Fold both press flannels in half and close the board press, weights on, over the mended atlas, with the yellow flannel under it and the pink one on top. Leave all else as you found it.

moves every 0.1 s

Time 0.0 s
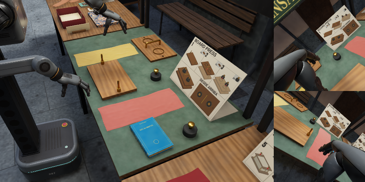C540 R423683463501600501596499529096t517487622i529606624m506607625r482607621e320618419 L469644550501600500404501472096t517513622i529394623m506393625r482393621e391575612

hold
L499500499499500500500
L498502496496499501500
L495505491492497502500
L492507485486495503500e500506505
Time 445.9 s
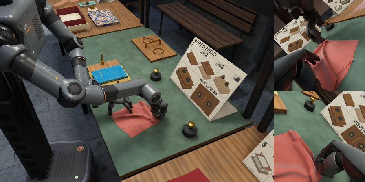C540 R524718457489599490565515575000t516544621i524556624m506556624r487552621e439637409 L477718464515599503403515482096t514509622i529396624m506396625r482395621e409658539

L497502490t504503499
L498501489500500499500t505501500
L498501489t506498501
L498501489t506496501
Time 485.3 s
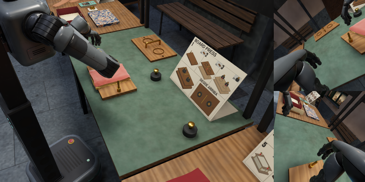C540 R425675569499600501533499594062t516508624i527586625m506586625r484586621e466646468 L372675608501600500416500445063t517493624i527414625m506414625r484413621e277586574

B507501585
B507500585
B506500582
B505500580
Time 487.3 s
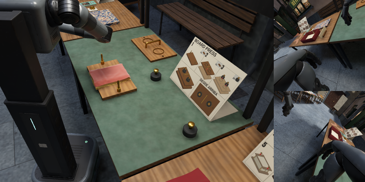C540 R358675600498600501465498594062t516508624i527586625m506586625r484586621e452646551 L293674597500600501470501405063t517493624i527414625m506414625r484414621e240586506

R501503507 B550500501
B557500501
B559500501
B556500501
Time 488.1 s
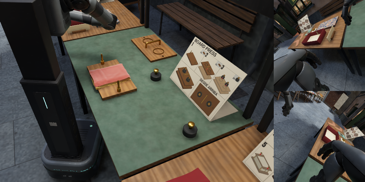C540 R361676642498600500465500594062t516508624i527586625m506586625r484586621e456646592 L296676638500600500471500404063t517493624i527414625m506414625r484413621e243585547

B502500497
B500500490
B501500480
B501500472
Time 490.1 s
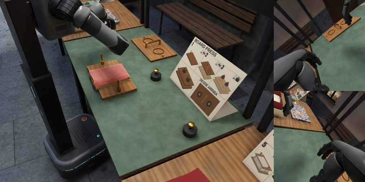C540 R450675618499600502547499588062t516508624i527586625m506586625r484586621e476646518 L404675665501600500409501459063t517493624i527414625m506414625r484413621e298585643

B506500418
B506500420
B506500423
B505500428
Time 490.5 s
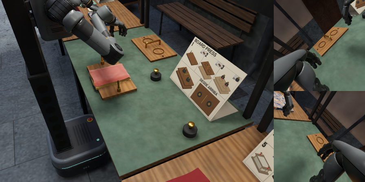C540 R467675600499600502566499575062t516508624i527586625m506586625r484586621e469646496 L434675656500600500402500481063t517493624i527414625m506414625r484413621e327585659

B505500433
B505500437
B504500443
L499500500 B504500449
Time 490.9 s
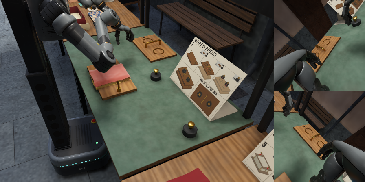C540 R477675584500600502578499563062t516508624i527586625m506586625r484586621e461646479 L453675646500600500400500497063t517493624i527414625m506414625r484413621e351585667

R499500501 B504500456
B503500464
B502500471
L499499501 B502500478
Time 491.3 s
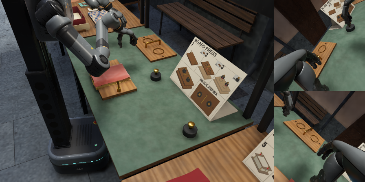C540 R483676572500600502585499553062t516508624i527586625m506586625r484586621e454646471 L466675636500600500400500510063t517493624i527414625m506414625r484413621e367585669

B501500485
R499499501 L499500501
hold
hold
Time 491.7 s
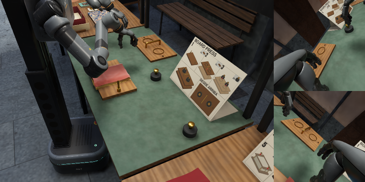C540 R483675570500600502586499551062t516508624i527586625m506586625r484586621e452646469 L468675634500600500401500512063t517493624i527414625m506414625r484413621e370585670

R500500500
hold
hold
hold
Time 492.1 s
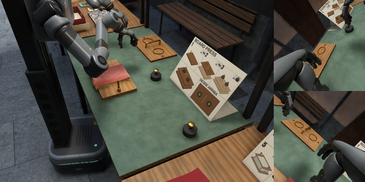C540 R483675571500600502586499551062t516508624i527586625m506586625r484586621e452646469 L468675635500600500401500512063t517493624i527414625m506414625r484413621e370585670

R500500498 L501500500
R501500495 L502500501500501500500e501502501
R503500490 L504500501500502500500e502503501
R505501485500501500500 L507500501500503500500e506501501
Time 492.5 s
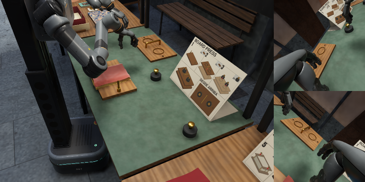C540 R484675568500600502586499551062t516508624i527586625m506586625r484586621e452646467 L469675635500600500401500513063t517493624i527414625m506414625r484413621e370586670

R506501479 L510500502500504500500e510498502
R508499475500501500500 L513500502500505500500e515494502
R508499470500501500500 L515501503500506500500e519492502
R509501465500502500500 L517502504500508500500t500499500r500501500e523490502
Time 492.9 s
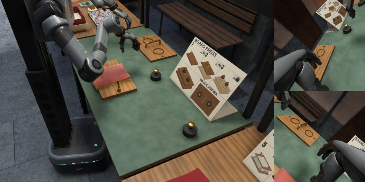C540 R487675556500600502587499550062t516508624i527586625m506586625r484586621e448644457 L475676636500600499402500522063t517493624i527414625m506414625r484414621e377584671

R510500462 L518500504500508499500e529481500
R510500463 L518501505501507499500e536471495
R510500462 L518502505501507499500
R510500462499501500500 L518503503500508500500i500501500
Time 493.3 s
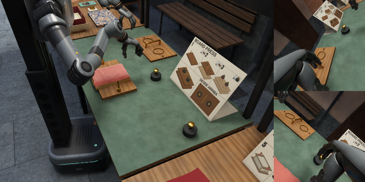C540 R492675540500600502587499549062t516508624i527586625m506586625r484586621e441638443 L483676638501600501406501533062t517492624i527414625m506414625r484414621e392573669

R509500462 L517502501499509501500m500501500
R507500463 L517502502499509500500
R507500463 L517502503500508499500
R507500463e482472476 L517503503500508500500i500501500r500501500
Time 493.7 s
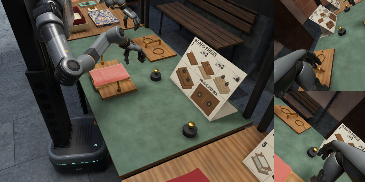C540 R495676526500600501588499548062t516508624i527586625m506586625r484586621e433629432 L489678639501600500410501544061t517492624i527415625m506415625r484414621e404569665

R507500463e482469477 L517503503500509500500t500499500
R507501462500499500500 L518503502500509500500m500501500
R505502462 L517504502500509500500t500496500i500502500e526497487
R503502462500499500500 L517504502500509499500t500499500i500501500m500501500r500501500e530495483
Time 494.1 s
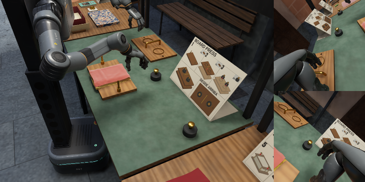C540 R497676507500600502587499549062t517508624i527586625m506586625r484586621e425615423 L498679640500600499418500557058t517490624i527416625m506415625r484415621e416568660

R501502462500499500500 L516504501500509499500t500497500i500503500m500501500e531495479
R500502462500498500500 L514502500500509500500t500500499i500501500r500501500e528496480
R499502462500498500500 L509500501t500500499m500501500r500501500e516498487
R498502465500498500500 L503500501t500501500i500499500e505499496
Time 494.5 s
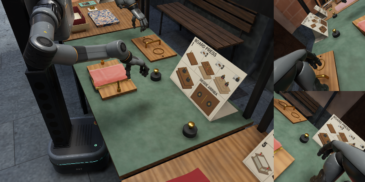C540 R497677491500600502586499552062t517508624i527586625m506586625r484586621e418598419 L503680640500600499424501565056t517490623i527418625m506416625r484416621e427566652

R498502479 L499500501501500499500
R499500493
R499500499499500500500 L499501500500500500500
R500500500
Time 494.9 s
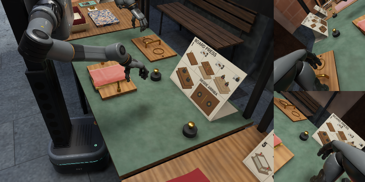C540 R497677487501600501585499553062t516508624i527586625m506586625r484586621e416592418 L502680640501600500424501565057t517490624i527417625m506416625r484416621e427566652

L501500500
hold
hold
hold
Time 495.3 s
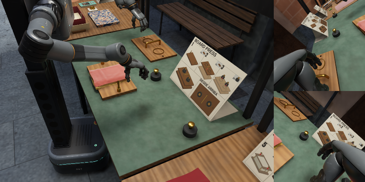C540 R497677487500600501585499553062t516508624i527586625m506586625r484586621e416592418 L502680640501600500424501565057t517490624i527417625m506416625r484416621e427566652

hold
hold
hold
L501497502501500499500
L502494506501500498500
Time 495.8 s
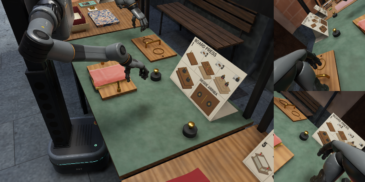C540 R497677487500600501585499553062t516508624i527586625m506586625r484586621e416592418 L503680640501600500424501565057t517490624i527417625m506416625r484416621e427566653

L503490510502500497500
L504486514503500495500e491493502
L505481517505500494500e488491503
L505478521506499493500e484491505
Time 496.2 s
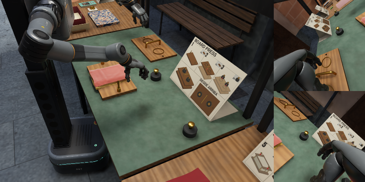C540 R497677487500600501585499553062t516508624i527586625m506586625r484586621e416592419 L505673648510599506424503565057t517490624i527417625m506416625r484416621e423563654

L505475523506499491500e482491507
L505473524506500490500
L505472525506500490500
R500500500 L503472525506499490500e475496509
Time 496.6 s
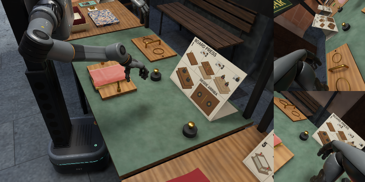C540 R497677487500600501585499553062t516508624i527586625m506586625r484586621e416592418 L508661658524596515424509565057t517490624i527417625m506416625r484416621e413560658

L503472523506499489500e474497508
L503472520506500489500e472502510
L502475516506500489500e472506512
L502477512505501489500e472510513
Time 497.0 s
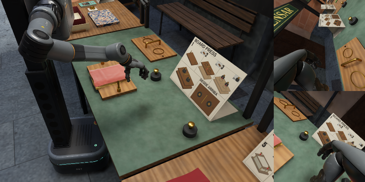C540 R497677487500600501585499553062t516508624i527586625m506586625r484586621e416592419 L509650666538590522426515565057t517490624i527417625m506416625r484416621e401561662

L503481507504501489500e474516513
L506486506503500489500e476524514
L508494515499495489500e479535517
L507509530493488491500e482546517
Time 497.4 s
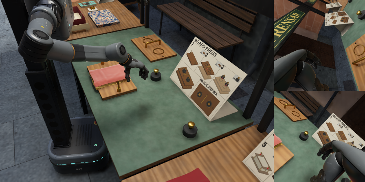C540 R497677487501600501585499553062t516508624i527586625m506586625r484586621e416592419 L512644670551582526428525564057t517490624i527417625m506416625r484416621e391571668

L503528540487483495500e487555515
L501545534482483499500e494560512
Re500502500 L500557522481485502500e499560507
L503564508484489507500
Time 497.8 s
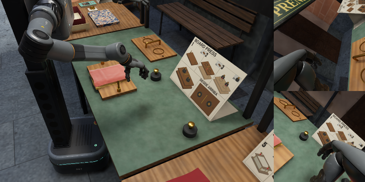C540 R497677488501600501585499553062t517508624i527586625m506586625r484586621e416592418 L512665684547587516415539535057t517490624i527417625m506416625r484416621e389594673

L507560497490497512500e541500500
L513544490497505515500e553478496
L514540484501511518500
L515537478502516520500
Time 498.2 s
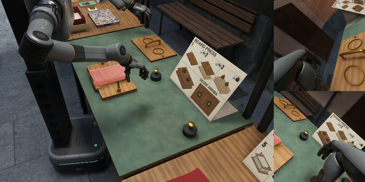C540 R497677487500600501585499552062t516508624i527586625m506586625r484586621e416593418 L517681679534594509411529537057t517490624i527417625m506416625r484416621e404595673

L516529471503522521500e579475477
L516522464503526521500e583472469
L517511461504528519500e578472462
L516500461504528515500e569477460
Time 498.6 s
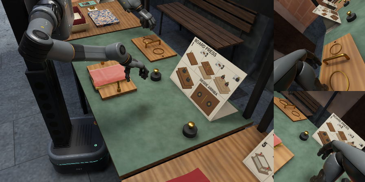C540 R497677488501600501585499553062t517508624i527586625m506586625r484586621e416593418 L521691666516599502420512559057t517490624i527417625m506416625r484416621e430589664

L514492464502525511500e550485464
L509493467500520507500e530498476
L505494472499518505500e519505484
L505492476499516504500e514505487
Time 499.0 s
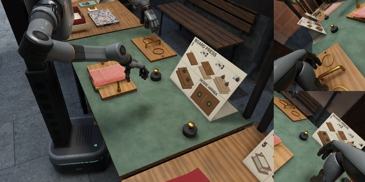C540 R497677487500600501585499552062t517508624i527586625m506586625r484586621e416593418 L525687650504600501446502584057t517490624i527417625m506416625r484416621e445586652

L504492479499514504500e511504489
L504493482499511503500e508504492
L503493486499508502500e506504495
L501496491499506501500e503504497
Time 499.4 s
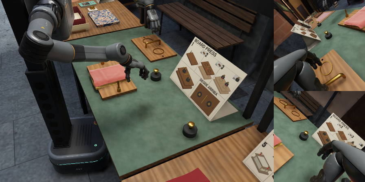C540 R497677487500600501585499552062t517508624i527586625m506586625r484586621e416593418 L527684643500600499459501591057t517490624i527417625m506416625r484416621e449587649

L500497496500503500500e501502500
Le440517551
Le441517551
Le441518550
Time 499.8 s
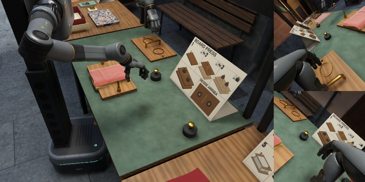C540 R497677488500600501585499553062t516508624i527586625m506586625r484586621e416593418 L527683643500600499461501592057t517490624i527417625m506416625r484416621e449588649

Le441518550
Le441518550
L500500500e441517550
Le441517550
hold
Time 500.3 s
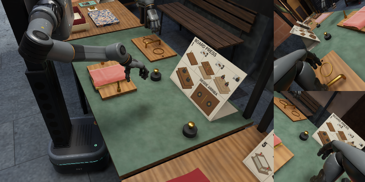C540 R497677487500600501585499553062t517508624i527586625m506586625r484586621e416593418 L527683643500600499461501592057t517490624i527417625m506416625r484416621e449588649

hold
R502500499500501500500
R505499497500502500500 L500501500
R509498494500503500500 L501502500e499506502
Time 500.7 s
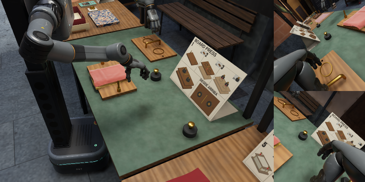C540 R498677487500600501586499551062t517508624i527586625m506586625r484586621e416593418 L527684643501600499461501592057t517490624i527417625m506416625r484416621e449588649

R514497490500505500500t500499500 L501503501t500499500i500501500e498508503
R520496487500508500500 L501503501m500501500e499507502
R525495484500509500500m500501500r500501500 L502504501m500501500r500501500e500508501
R529495480500510499500 L502505500t500495500i500503500m500502500e500509500
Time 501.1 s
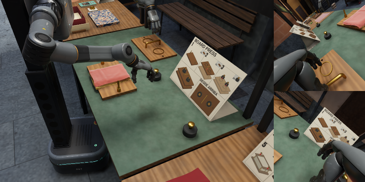C540 R508675480500600501591499541063t516507624i527586625m506587625r484587621e418595419 L528685643501600499460501592056t517489624i527418625m506417625r484417621e449591649

R530496478500511499500 L502505501499499500500t500499500i500501500m500501500r500502500e500509500
R531495477500512500500 L502504500t500496500i500503500m500502500r500501500e500508500
R530495477500511500500i500501500 L502504501t500501500i500500501m500501500r500501500e500509500
R530496477500511500500 L502505501i500499500e500509499
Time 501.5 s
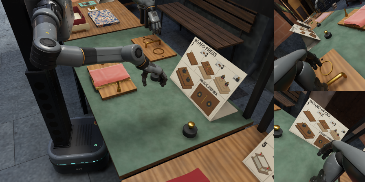C540 R521673471501600502597499525063t516507624i527587625m506587625r484587621e422600420 L529687643500600499460501592051t517487624i527419625m506419625r484418621e449595649

R531498477500511499500 L502506501t500501500i500499500r500501500e501509498
R530499476499510499500 L502506500e500509498
R529499475499510500500 L501505500r500501500e499509500
R529498475500510500500 L501504500t500496500i500502500m500502500r500501500e499508500
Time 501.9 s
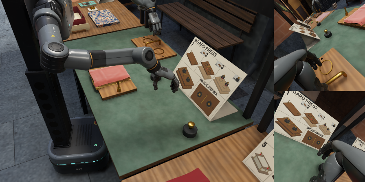C540 R534673460501600501600499510064t516507624i527587625m506587625r484587621e427606422 L529690643500600499460501592052t517488624i527419625m506419625r484419621e449599649

R528501476500510499500 L501506500t500499500r500501500e500509499
R529500475499510499500 L501505500t500496500i500502500r500501500e500508498
R528500475499510500500 L502504500t500499500r500501500e500508498
R528499474500510499500 L501505501t499500500r500501500e500509498
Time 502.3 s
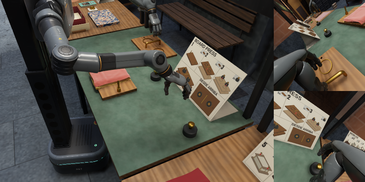C540 R545673451501600501600499496064t516507624i527587625m506587625r484587621e435611426 L530691643501600499460502592048t517485624i526421625m506421625r484420621e449603648

R527501474500510499500 L501506501t500501500r500501500e500509498
R525499475499509499500 L501504500500499500500r500501500e501507498
R523500478499508500500 L501504500i500501500m500501500r500501500e501506498
R519499481500506500500 L501503500e501505498
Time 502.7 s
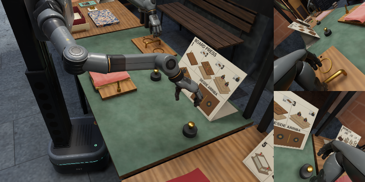C540 R556673440501600501599499483064t516507624i527587625m506587625r484587621e443614431 L530693644500600499459501591048t517485624i526421625m506421625r485421621e449606647

R514500485500505500500 L500503500e500506499
R510499490 Le499505500
R506500494499502499500 L499501501
hold
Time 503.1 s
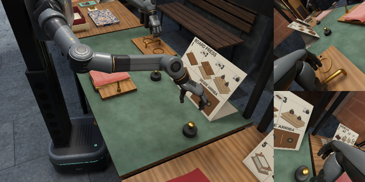C540 R561673435501600501597499478064t516507624i527587625m506587625r484587621e447615435 L531694644500600499459501591048t517485624i526422625m506421625r485421621e449608647

hold
hold
R500502499e500503500 L500502499e500503500
R500508499e500510500 L500508500e500509500
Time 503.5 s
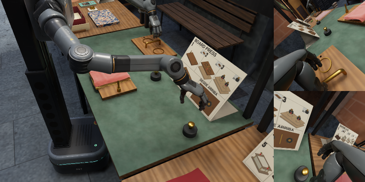C540 R561674435502600501597499478064t516507624i527587625m506587625r484587621e447616435 L531695644500600499459501591048t517485624i526422625m506421625r485421621e449608647

R500517500e500517500 L500517500e501517499
R500524501e500521500 L500524500e501524498
R501524500e500521500 L501524500e501524498
R500523500e500522500 L500523500e501523499
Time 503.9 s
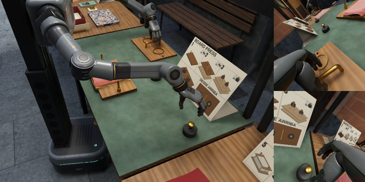C540 R561684435501600501597499478064t516507624i527587625m506587625r484587621e447624435 L531705644500600499459501591048t517485624i526422625m506421625r485421621e449617646

R500520500e500521500 L500520500e500521500
R499516500e500519499 L499517500e500517502
R500509500e499514498 L500509501e499510503
hold
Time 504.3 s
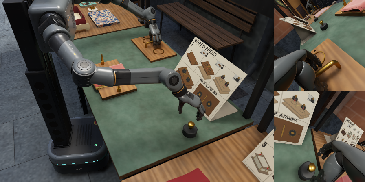C540 R561690435502600501597499478064t516507624i527587625m506587625r484587621e447632435 L531711644500600499459501591048t517485624i526422625m506421625r485421621e449625647

hold
hold
hold
Li500501500m500501500r500501500
Lt500495500i500505500m500505500r500505500
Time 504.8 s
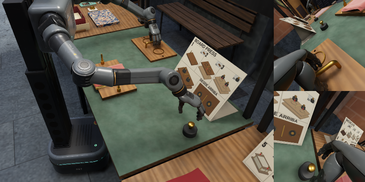C540 R561689435502600501597499478064t516507624i527587625m506587625r484587621e447632435 L531711644500600499459501591047t517485624i526422625m506422625r485422621e449625647

Lm500505500
Lt500495500i499505500m500505500r500505500
Lt500496500i499505500m500505500r500505500
Lt500496500i499505500m500505500r500505500
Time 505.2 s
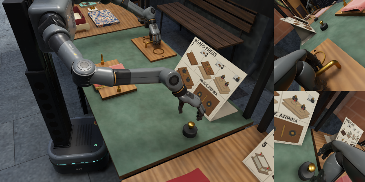C540 R561689435502600501597499478064t516507624i527587625m506587625r484587621e447632435 L531711644500600499459501591035t517480624i526429625m506429625r485428621e449625647

Lt500496500i499506500m500505500r500505500
Lt500496500i499506500m500505500r500505500
Lt500495500i499506500m500505500r500505500
Lt500495500i499506500m500506500r500505500
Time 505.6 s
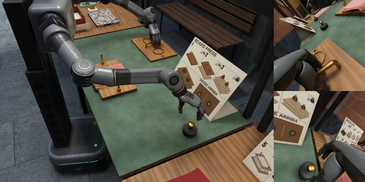C540 R561689435502600501597499478064t516507624i527587625m506587625r484587621e447632435 L531711644500600499459501591025t517475624i525435625m506434625r486434621e449625647

Lt500495500i499506500m500506500r500505500
Lt500495500i499506500m500506500r500505500
Lt500495500i499506500m500506500r500505500
Lt500495500i499506500m500506500r500505500
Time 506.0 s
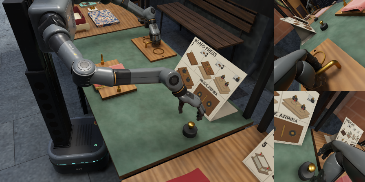C540 R561689435502600501597499478064t516507624i527587625m506587625r484587621e447632435 L531711644500600499459501591010t517469624i524443625m506442625r486440621e449625647

Lt500495500i499507500m500506500r500505500
Lt500495500i500502499m500506500
Lt500495500r500500499
L499500501t500498499i500505498m500501499r500502499
